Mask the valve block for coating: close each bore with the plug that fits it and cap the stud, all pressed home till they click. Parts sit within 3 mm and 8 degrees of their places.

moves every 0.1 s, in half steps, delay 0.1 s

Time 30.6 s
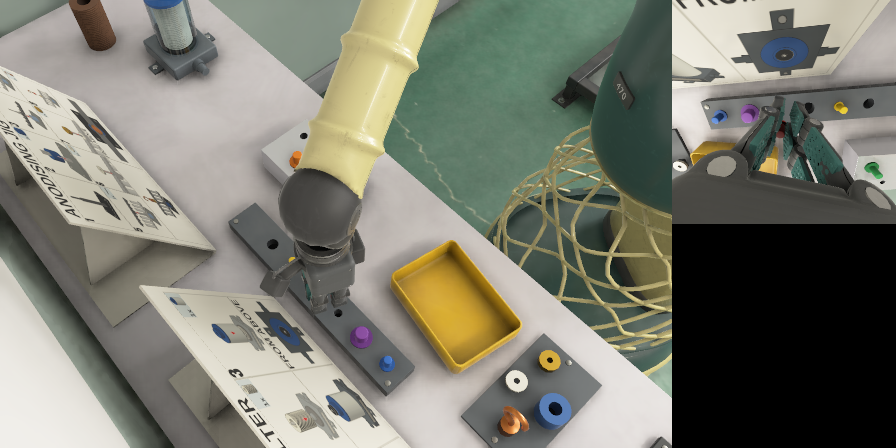C560 R495686334500600500466500594010e547570429

R495482602e502458580
R497496608e502464582
R499500608e504468582
R499500608e506472580
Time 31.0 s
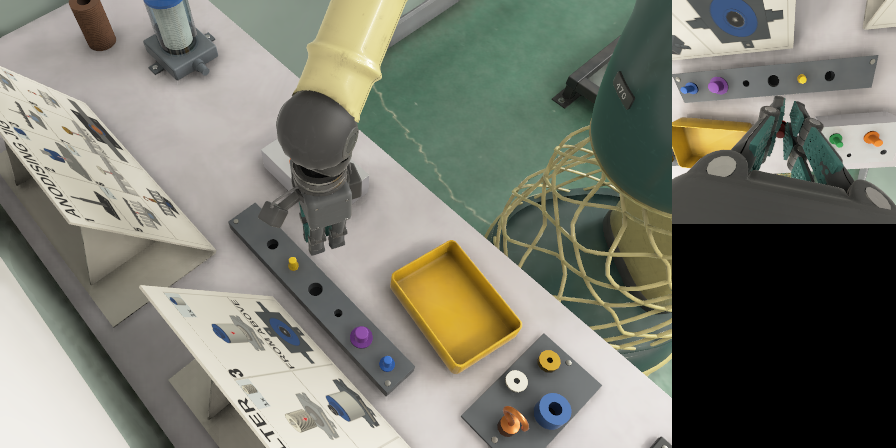C560 R495683357500600500466500594010e547561447

R497500608e506474580
R495498606e506478578
R495500600e506482574
R496504592e508486568
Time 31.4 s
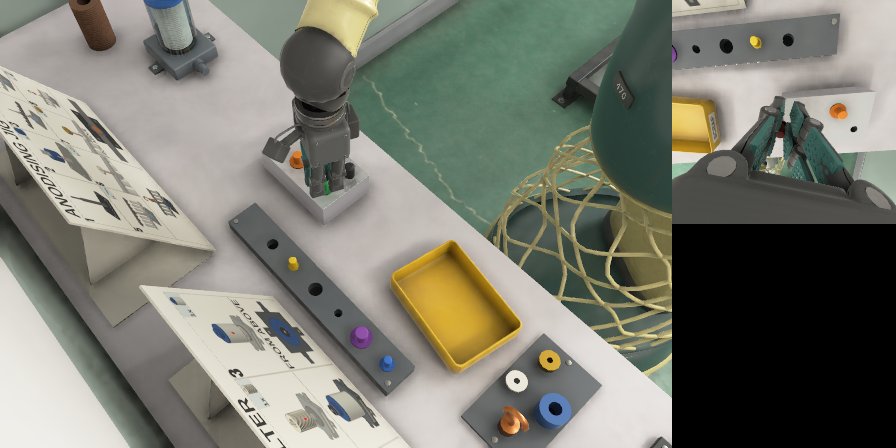C560 R494683381500600500465501594010e549556465

R498510574e505494550
R499518552
R499520526
R500520506
